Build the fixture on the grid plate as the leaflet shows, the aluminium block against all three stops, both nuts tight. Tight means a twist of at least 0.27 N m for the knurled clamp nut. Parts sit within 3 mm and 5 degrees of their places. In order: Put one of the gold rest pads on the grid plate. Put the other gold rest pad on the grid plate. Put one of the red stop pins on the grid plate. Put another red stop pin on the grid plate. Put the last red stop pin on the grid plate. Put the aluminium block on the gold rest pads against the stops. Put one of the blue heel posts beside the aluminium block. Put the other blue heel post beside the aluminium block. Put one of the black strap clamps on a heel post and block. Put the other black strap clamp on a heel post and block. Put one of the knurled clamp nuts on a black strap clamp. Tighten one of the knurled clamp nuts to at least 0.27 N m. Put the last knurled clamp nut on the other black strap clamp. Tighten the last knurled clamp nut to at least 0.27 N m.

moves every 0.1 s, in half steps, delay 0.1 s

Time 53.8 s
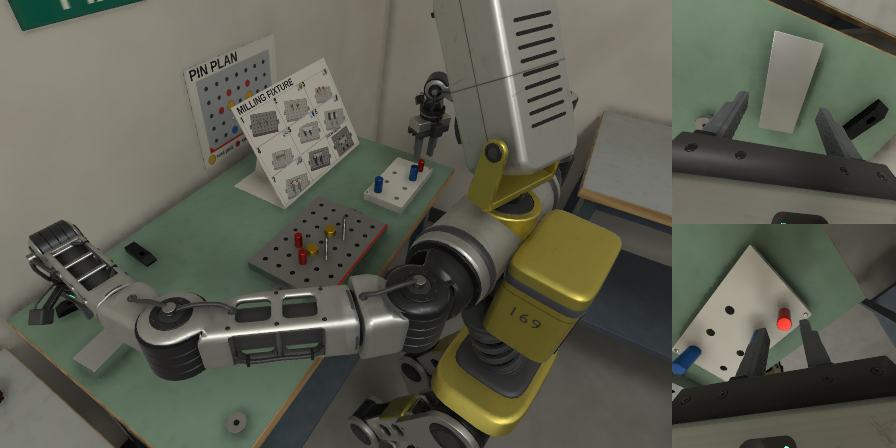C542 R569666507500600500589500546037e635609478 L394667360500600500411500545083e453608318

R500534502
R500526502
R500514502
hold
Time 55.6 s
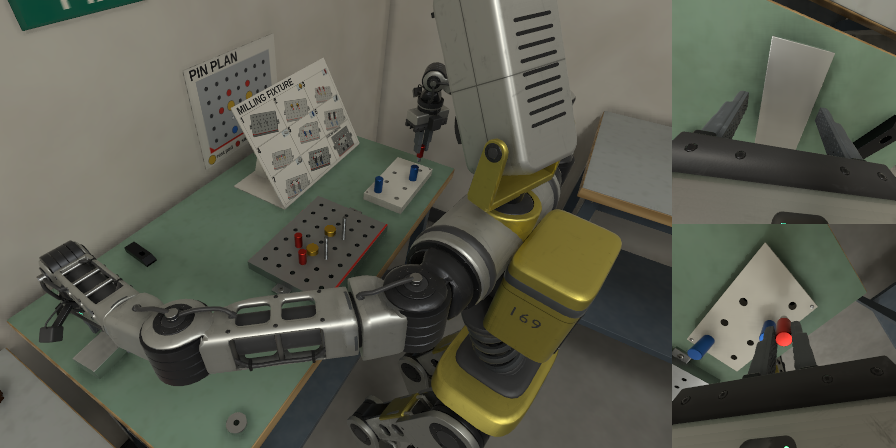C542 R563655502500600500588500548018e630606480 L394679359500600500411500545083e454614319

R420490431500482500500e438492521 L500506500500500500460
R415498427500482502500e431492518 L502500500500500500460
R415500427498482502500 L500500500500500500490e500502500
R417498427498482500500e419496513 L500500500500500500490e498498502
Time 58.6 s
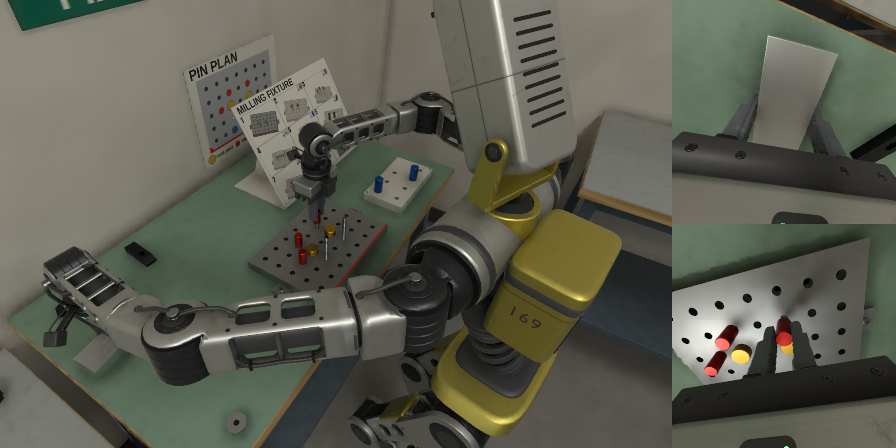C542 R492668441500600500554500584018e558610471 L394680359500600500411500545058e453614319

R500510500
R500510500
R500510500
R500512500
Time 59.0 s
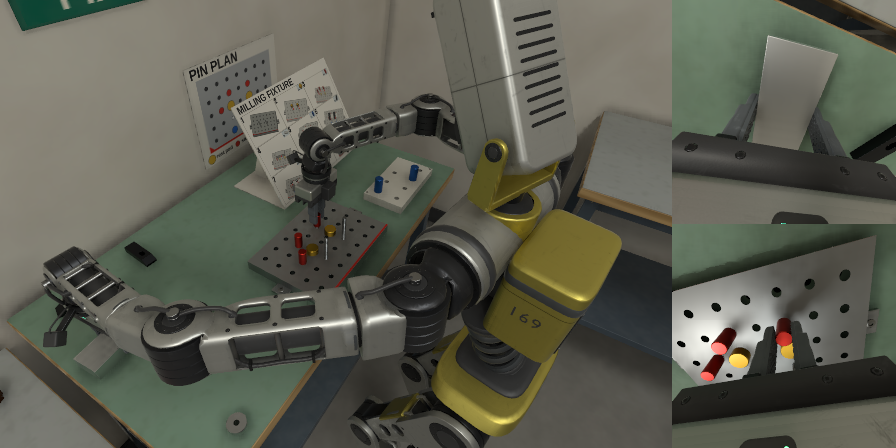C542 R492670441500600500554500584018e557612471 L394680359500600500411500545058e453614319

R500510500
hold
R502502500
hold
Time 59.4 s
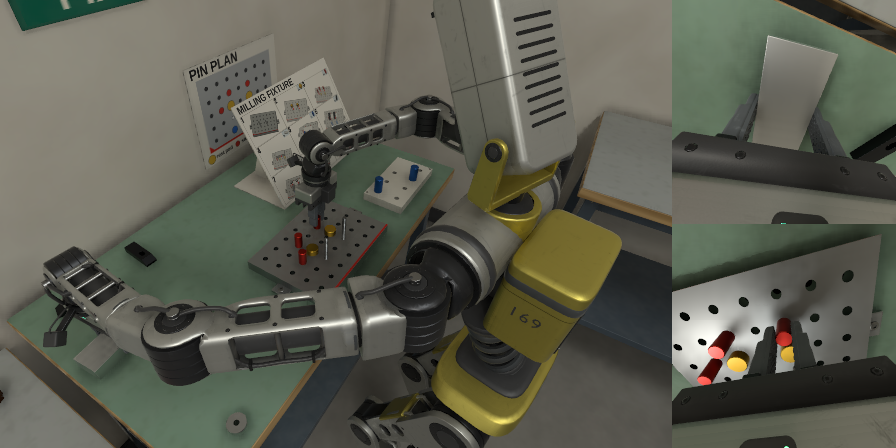C542 R492672441500600500554500584018e557613471 L394680359500600500411500545058e453614319

hold
R500502500500500500515
R500502500500500500514
hold
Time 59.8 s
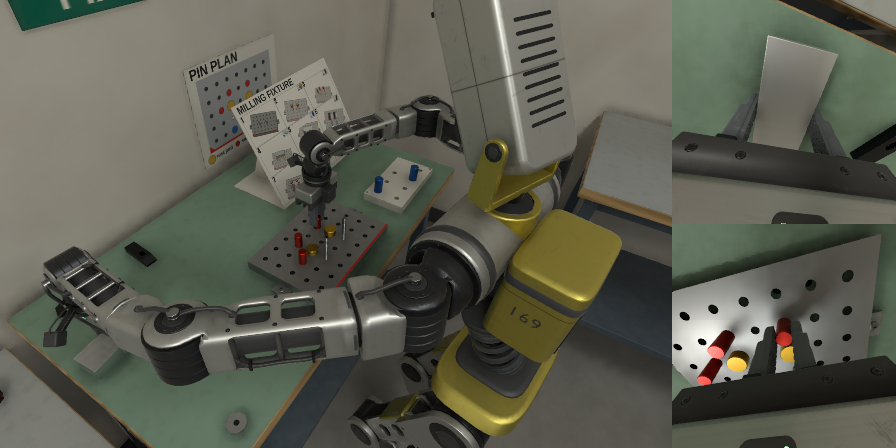C542 R492672441500600500554500584018e558613471 L394680359500600500411500545058e453614319

hold
R500496500 L502498502
R500482500e498480500 L511492509
R502462504e500476502 L528482520
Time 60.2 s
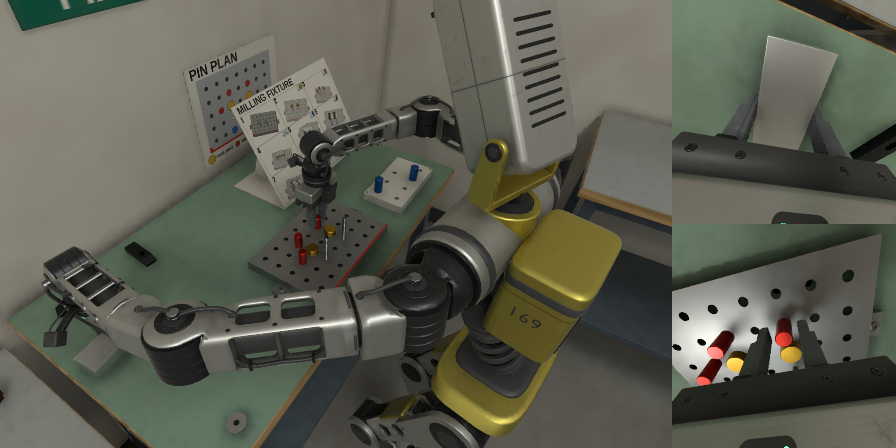C542 R492672441500600500554500584032e558613471 L394680359500600500411500545058e454613319

R513446513e513474511 L551474534500502500500
R530444526500500500505 L572472548
R550458544 L585470559500502500500
R567478560 L588468565500504500500
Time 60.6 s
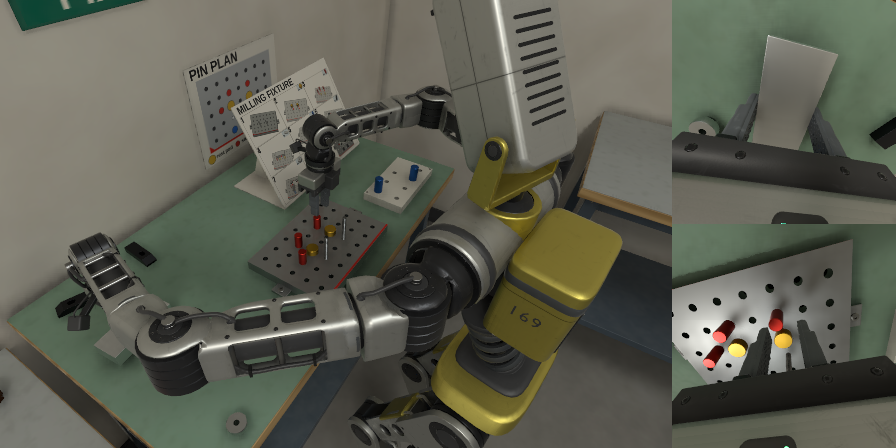C542 R495662444500600500554500584034e561607473 L405677366500600500411500545058e454611314

R578492570 L590470565
R583498573500500500504 L590472565502502500500
R583500573 L590472563502502500500
R581500573 L590472563500504500500e492488529
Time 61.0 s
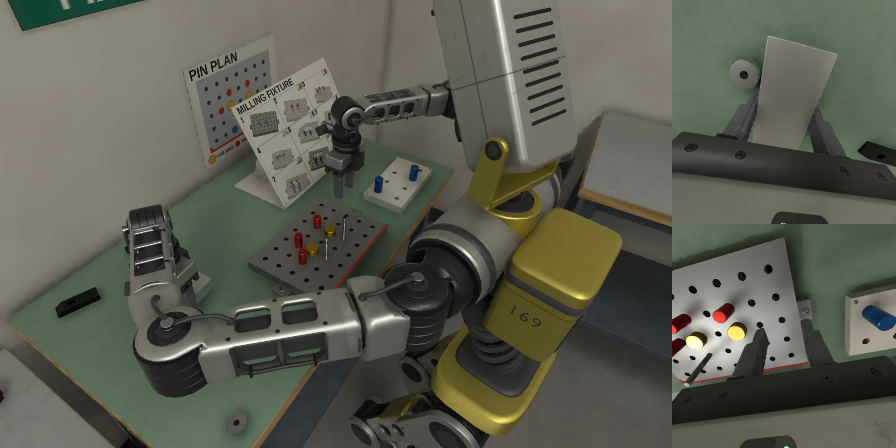C542 R511659459499600500554500584041e579606482 L424672380499600500412499547058e454610314

R580500571 L590474565e493488541
R576500570 L590474565500504498500e494490547
R561504557 L588474565e494490553
R546510542500500498500 L588474563e497490558
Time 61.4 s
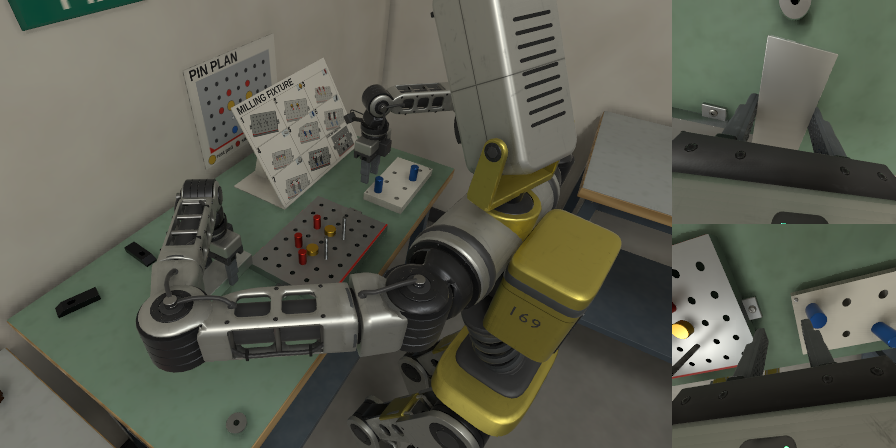C542 R528659474499600500554500584041e600607486 L444667393500600500413500549058e453608322

R526520524 L589476561500502500500e499490562
R511526511 L589476561500504500500e504486568
R502516504e502504502 L590474563502504500500e508482574
L589474561
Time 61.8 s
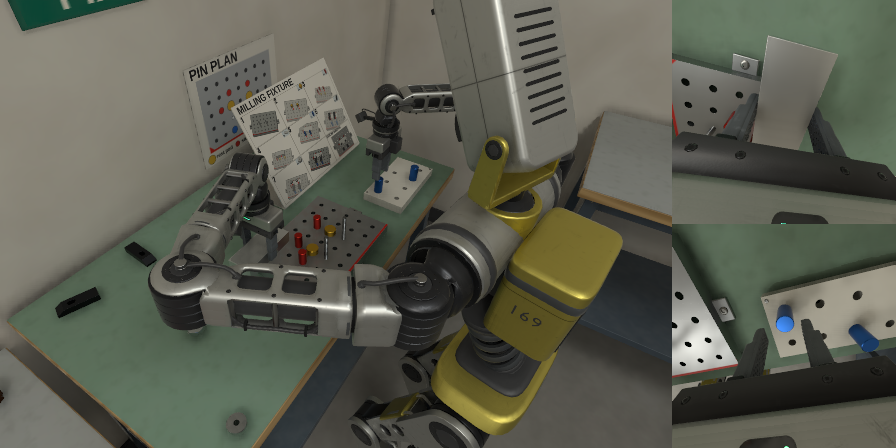C542 R535663480500600500554500584041e607608486 L464662407500600500414500551058e453605336

L589470561502504500500
R500502498 L587474561
L581480555500502500500
L570490544
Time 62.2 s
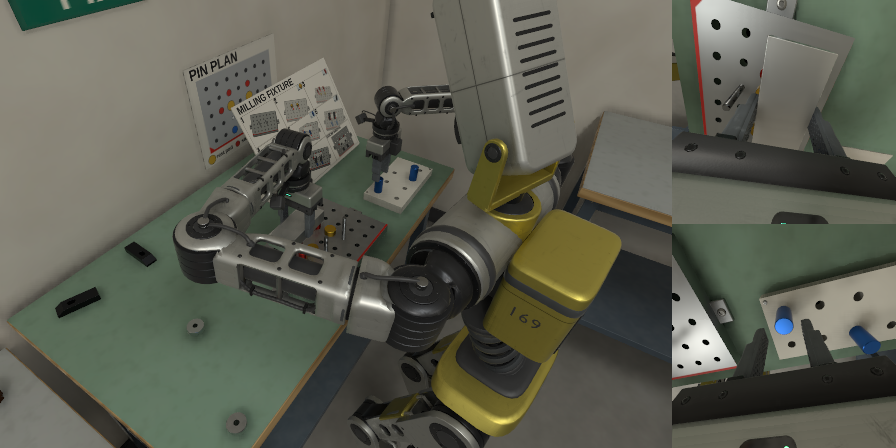C542 R535663480500600500554500584041e607607486 L483657420499600500415499553058e457603353

L547508530e520502544
L526526518e512510527
R500500500 L509532509500502498500e505512512
L502526502e500514502
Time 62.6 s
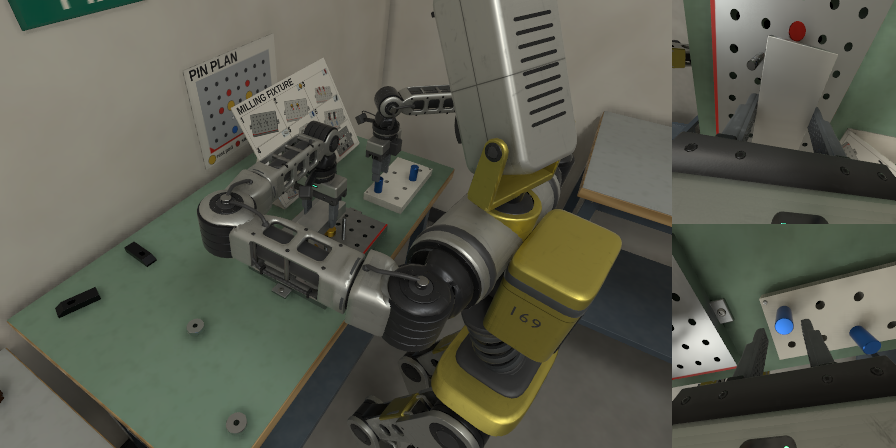C542 R535663480500600500554500584041e607607486 L494659428499600500415499553058e461603364

L500512500e500504500
hold
L500496500
hold
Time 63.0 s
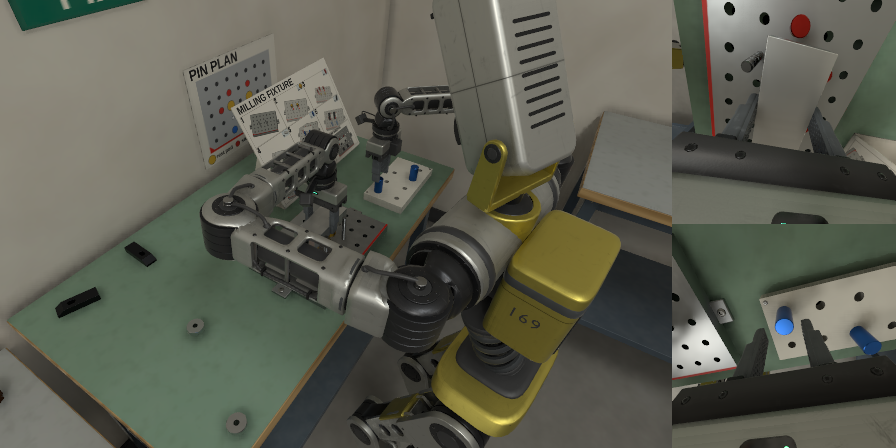C542 R535664480500600500554500584041e607608486 L495663428500600500416500554058e461605364

hold
L504498498
L508500495
L506504496
L502506498
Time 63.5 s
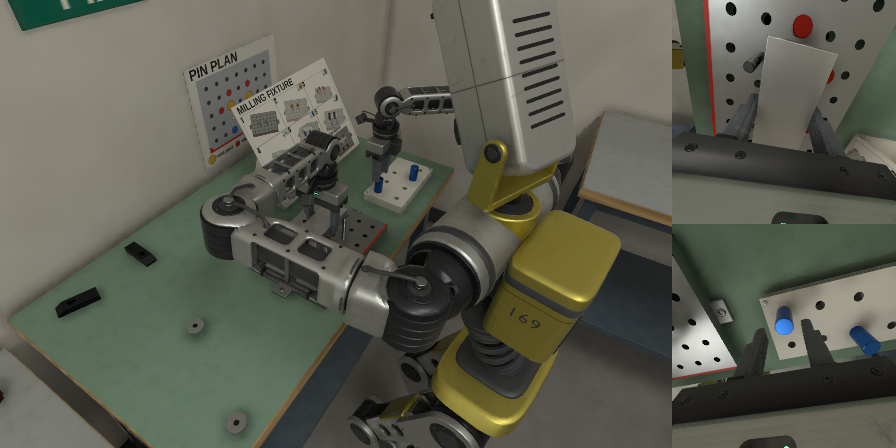C542 R535663480500600500554500584041e607608486 L495664428500600500416500554058e461605364

L500508500
L500506500
L500506500
L500508500
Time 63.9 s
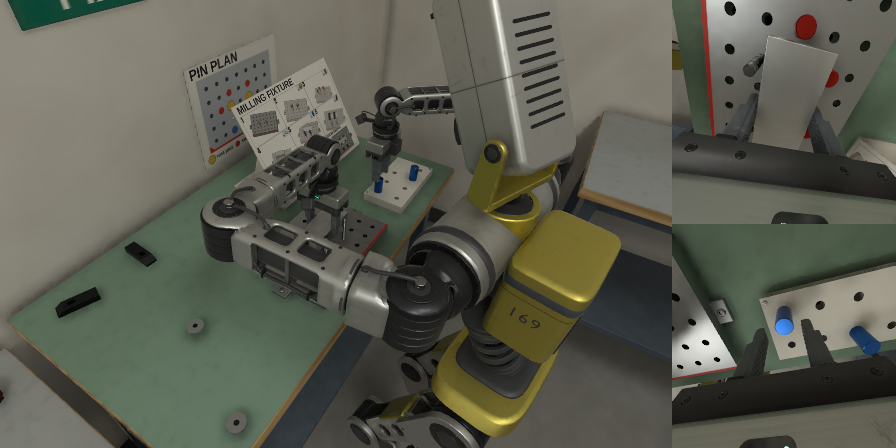C542 R535664480500600500554500584041e607608486 L495666428500600500416500554058e461606364

L500508500
L500506500
L500506500
L498504500
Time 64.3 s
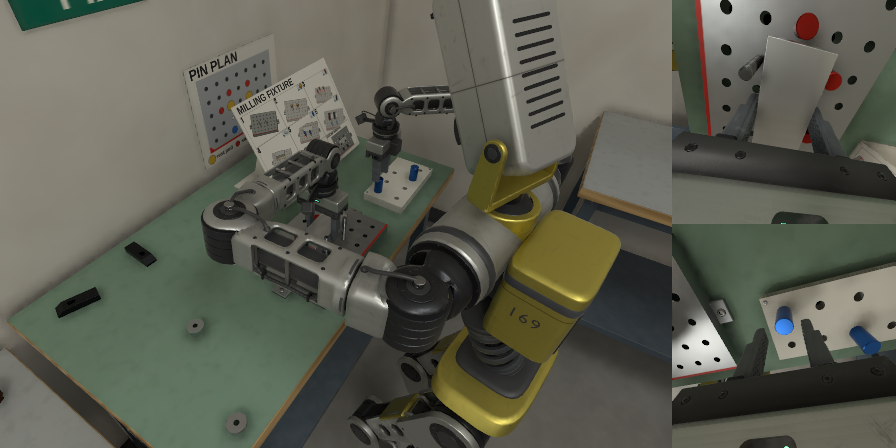C542 R535664480500600500554500584041e607608486 L495669428500600500416500554058e461608364

L494500499
L492496497
L492496497
L494496499
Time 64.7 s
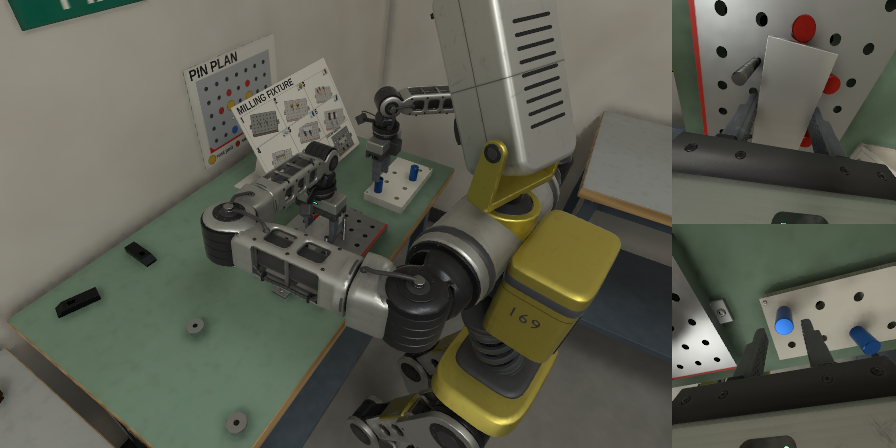C542 R535664480500600500554500584041e607608486 L494670427500600500416500554058e461608364

L496496498
hold
hold
L496500498
L496504498
